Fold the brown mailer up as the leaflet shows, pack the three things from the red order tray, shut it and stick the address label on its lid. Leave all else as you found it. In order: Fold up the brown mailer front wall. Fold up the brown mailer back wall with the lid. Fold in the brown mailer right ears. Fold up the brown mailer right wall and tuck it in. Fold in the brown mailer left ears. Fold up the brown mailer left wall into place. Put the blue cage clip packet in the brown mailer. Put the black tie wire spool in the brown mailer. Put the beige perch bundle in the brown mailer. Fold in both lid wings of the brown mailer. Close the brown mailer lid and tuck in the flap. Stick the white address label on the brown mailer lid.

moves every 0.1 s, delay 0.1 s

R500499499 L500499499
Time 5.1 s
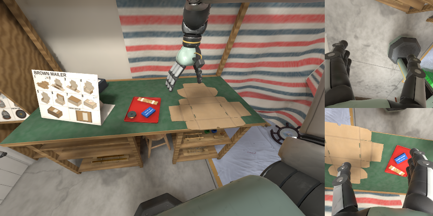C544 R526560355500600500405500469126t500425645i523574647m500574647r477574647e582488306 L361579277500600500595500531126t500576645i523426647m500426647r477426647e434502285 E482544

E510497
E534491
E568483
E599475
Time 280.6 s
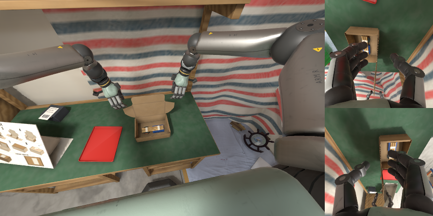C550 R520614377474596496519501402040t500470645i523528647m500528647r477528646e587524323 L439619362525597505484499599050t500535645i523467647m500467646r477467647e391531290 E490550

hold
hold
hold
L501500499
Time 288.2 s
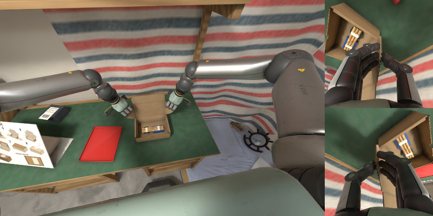C550 R515637369475596516453502412000t500490644i523504646m500506646r477508647e594540324 L446636357518596523426498567000t500510645i523494646m500494647r477494647e386546288 E490550

R498499496500510500500 L504500497500490499500
hold
hold
hold
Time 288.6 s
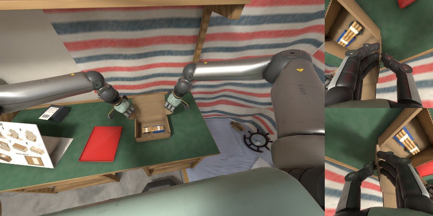C550 R514637368477596518442502418000t500490644i523504646m500506646r477507647e593540325 L448637356516596525418499558000t500510645i523494646m500494647r477494647e386546288 E490550

R498498496500507501500 L502499497500493500500
R496498494500514501500 L505499496500486500500e506499505
R496499494500517500500 L506499496501483500500
R495499494500518500500 L506499496501482500500
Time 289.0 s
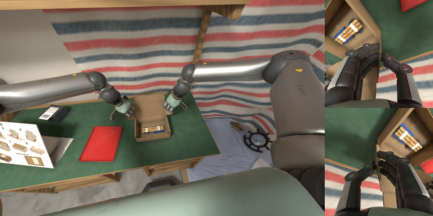C550 R513637367479595521432501427000t500490644i523504646m500506646r477507647e593541325 L449637356513596527412499547000t500510645i523494646m500494647r477494647e386546289 E490550

R494499495500519501500 L506500496500481500500
R495499495500519501500 L507499497500481499500
R495499495500519500500t500514493i500496498m500495498r500489495 L507499497500482499500
R494499495500519500500e482499506 L507499497500482500500
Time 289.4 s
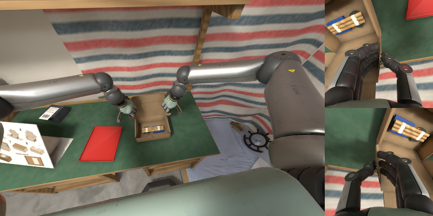C550 R511637365485595526413500451000t500490644i523504646m500506646r477507647e588542327 L452637355505595530402500518000t500510645i523494646m500494647r477494647e390547292 E490550

R493498496500519500500 L507500498500481500500
R493498497500519500500 L507500499500481499500e516499511
R493498497500519501500 L507499499500481499500e518493512
R493499497500518501500 L507499499500482500500e520489512
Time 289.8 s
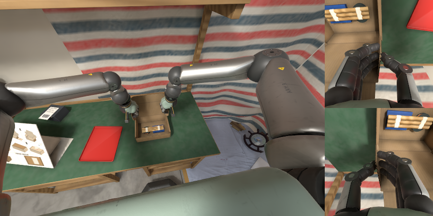C550 R508637364493595529403500477000t500490644i523505646m500506646r477507647e581542329 L454637355497595530401500490000t500510645i523494646m500494647r477494647e397547297 E490550

R495499498500517500500 L507499500501483500500e520487511
R495500498500514500500 L505498500501486500500e518488509
R497499498500508500500 L503498500500491500500
R499499498500503500500
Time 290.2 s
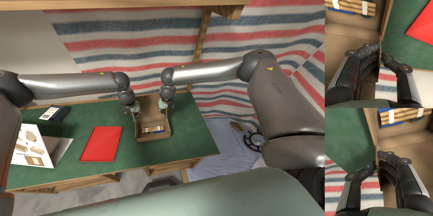C550 R506637363498595530400499497000t500490644i523505646m500506646r477507647e575543330 L456637355491595529405500470000t500510645i523494646m500494647r477494647e403542300 E490550

R500498499
hold
R500499498501500500500 L500499498501500500500
R501502494506500502500 L501502493506500500500
R502505488511499504500 L502505488512501500500
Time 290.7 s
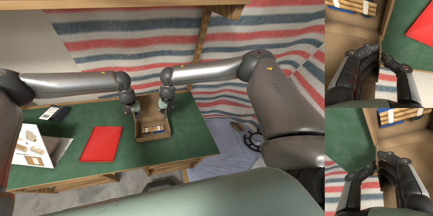C550 R506637363498595531400499497000t500490644i523505646m500506646r477507647e576543330 L456637355491595530405501470000t500510645i523494646m500494647r477494647e403542300 E490550

R503506485514499504500 L502507485515501500500
R503507485514499504500 L502508486515501500500
R502508486514499504500 L501509486514502501500e495510498
R502509487514498504500 L501509486514502501500
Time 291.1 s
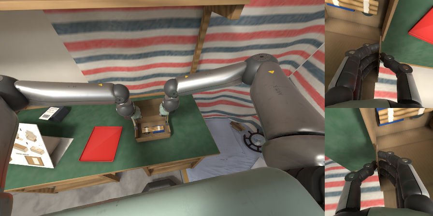C550 R507640358491587549400493494000t500490644i523505646m500506646r477507647e580547330 L457640350492586550404507472000t500509645i523494646m500494647r477494647e399546298 E490550

R502509487514498504500 L502511486515502501500
R502510488514498504500 L502512486515502500500
R502510488514498504500e501516499 L502512488514502501500e500516500
R501511488515497504500 L501512489514502501500
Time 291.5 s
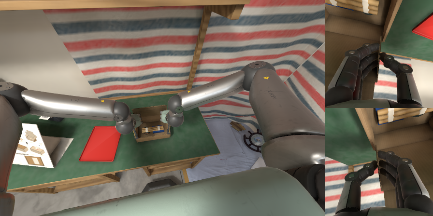C550 R508644354485574566401489490000t500490644i523506646m500506646r477506647e581554329 L458644345493574567403511477000t500509645i523494646m500494647r477494647e398552298 E490550

R501512489515497503500 L502513489515503501500
R502511490513498503500 L501512490514503502500
R502506494508498502500 L500507493509502501500
hold
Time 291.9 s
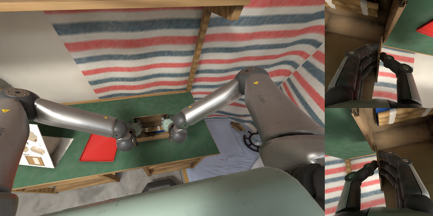C550 R509649350479559578402487483000t500490644i523506646m500506646r477506646e574552331 L458649341494559581402512483000t500509645i523493646m500494647r477495647e402554300 E490550

L500500499500500500500
hold
hold
hold
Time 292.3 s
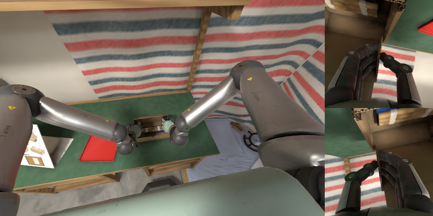C550 R509649350478558578402487483000t500491644i523506646m500506646r477506647e574551331 L458649341494558581402513484000t500509645i523493646m500494647r477494647e402553300 E490550

Le494504497
Le486508492
Le484509490
Le487505492
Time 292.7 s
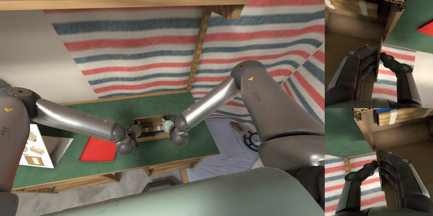C550 R509649350478558578402487483000t500491644i523506646m500506646r477506647e575551331 L458648341494558581402513484000t500509645i523493646m500494647r477494647e397556297 E490550

Le489504492
Le490504493
Le492505493
Le492506493
